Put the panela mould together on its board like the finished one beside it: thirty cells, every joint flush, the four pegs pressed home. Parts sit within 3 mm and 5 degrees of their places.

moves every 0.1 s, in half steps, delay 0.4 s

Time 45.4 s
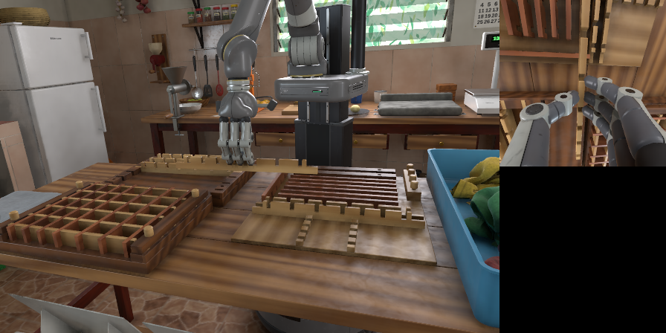C518 R488568488498599490468490406004t500483675i530510678m500510678r470510678e532425547

R407502582494500501500
R405504582496500502500
R406504581496502502500
R412512575494502501500
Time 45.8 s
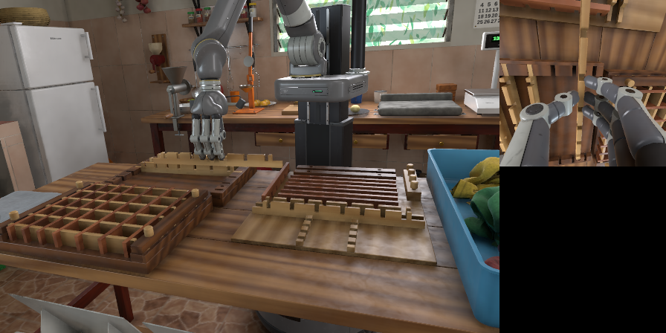C518 R467568506497599486469486406004t500483675i530510678m500510678r470510678e519424556

R422526568494500501500
R443538551
R471546524499500502500
R495538504
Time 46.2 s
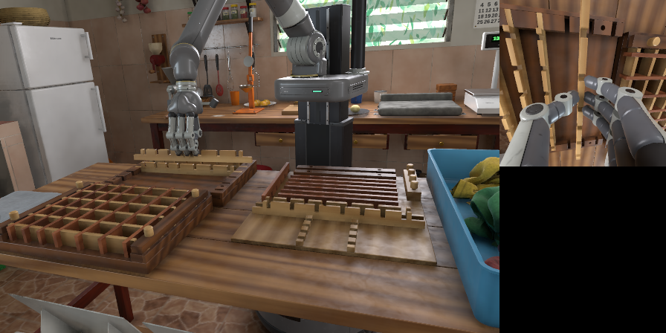C518 R446569524496598482468482407004t500483675i530510678m500510678r470510678e506425566

hold
hold
R502498501
R500500500
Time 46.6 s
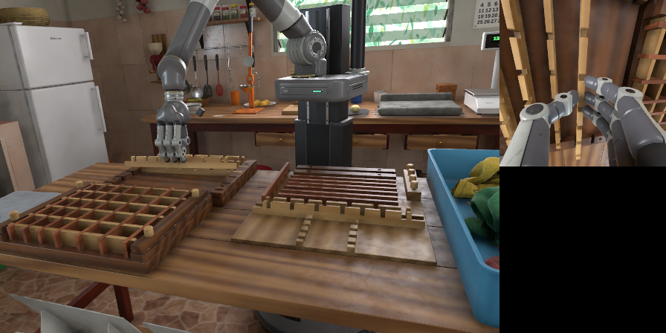C518 R436578533496598480469480407004t500483675i530510678m500510678r470510678e494431572

R499506497497500501500
R499512497492500502500
R501516498492500502500
R499512502
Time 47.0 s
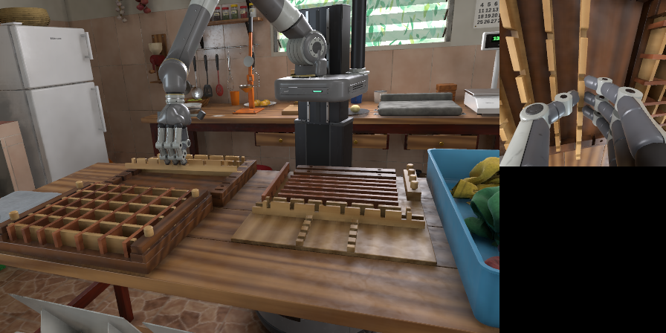C518 R436579533495598480469480407004t500483675i530510678m500510678r470510678e493432572

R499508502
R501504503498502499500
R498502506498504499500
R493502507500504500500
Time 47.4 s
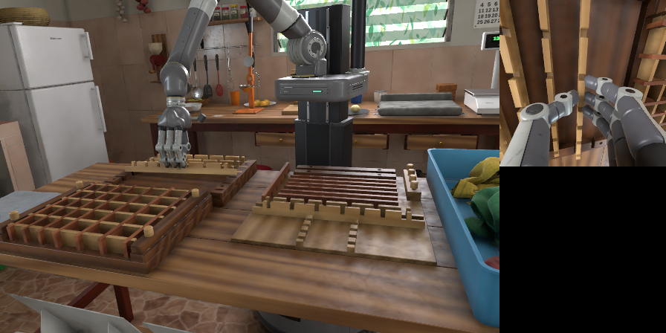C518 R436581532494597476469476408004t500483675i530510678m500510678r470510678e490433575

R492504504
R497506498501500503500
R497506501502498504500
R499504504501498503500
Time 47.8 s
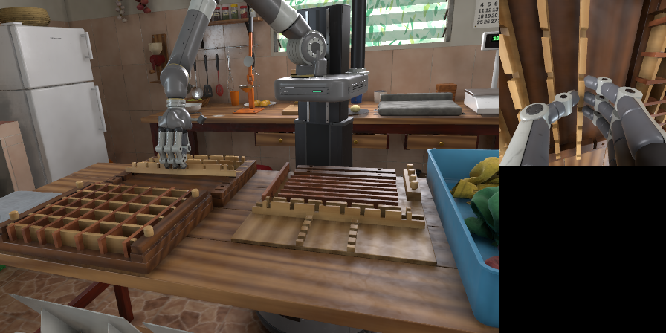C518 R436582533494597476467475409004t500483675i530510678m500510678r470510678e489434576

R500506507502498501500t500521491m500486494r500487494
R500506507503496499500
R502508501508498498500
R502510494515500496500
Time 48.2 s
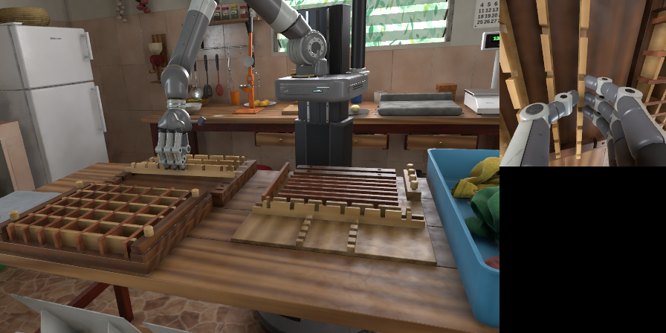C518 R435583533493597476468475408004t500483675i530510678m500510678r470510678e489434575

R502516489519500494500
R502520489519500494500
R502516494512500496500
R502506497506500499500
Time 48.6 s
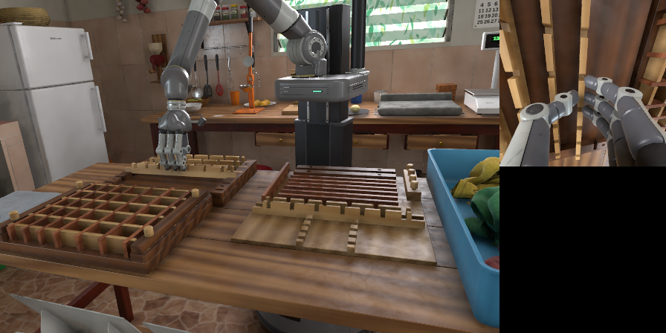C518 R436584533494598480469479407004t500483675i530510678m500510678r470510678e489434574

hold
hold
R503504499t500511495i500494497m500493497r500494497
Rt500500501i500499500m500499500r500499500
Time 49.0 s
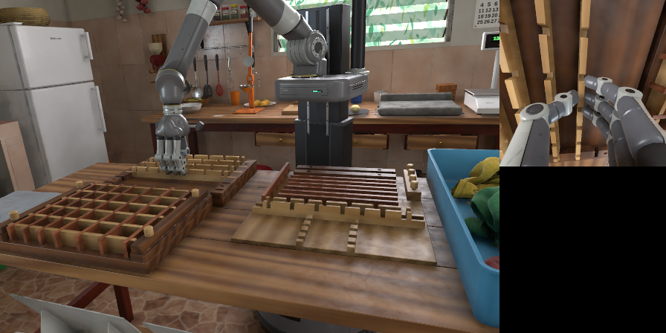C518 R435587532497599490469490406004t500483676i530510678m500510678r470510678e492439562

Rt500498500i500501500m500501500r500501500
Rt500497500i500503500m500503500r500503500
Rt500497500i500504500m500504500r500504500
Rt500498500
Ri500504500m500503500r500504500
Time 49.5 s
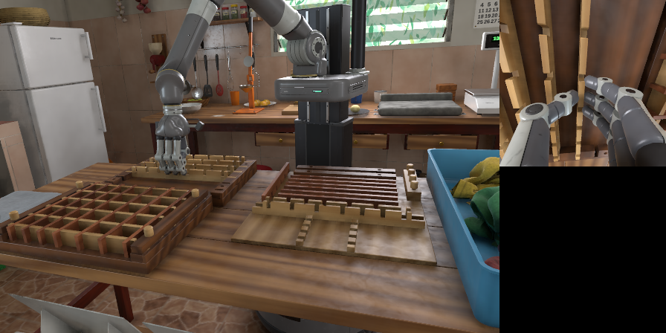C518 R435587532497600491469490406006t500481676i530511678m500511679r470511678e492439561

Rt500502500i500504500m500504500r500504500
R500488500t500502500
R500470500
R505452496
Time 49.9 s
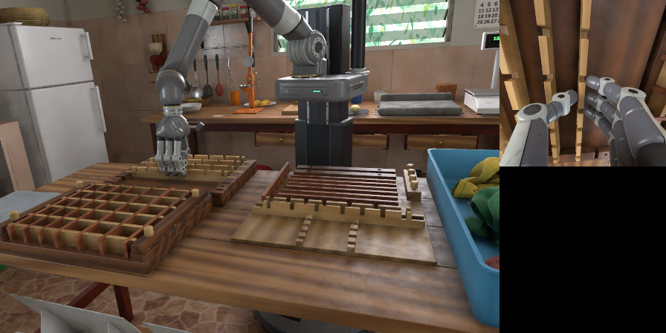C518 R436587532497600491469490406013t500478676i530514678m500514679r470514678e492439561

R517442490e542466495
R540452469503500499500e553468483
R570474444e555476472
R592490430503500499500
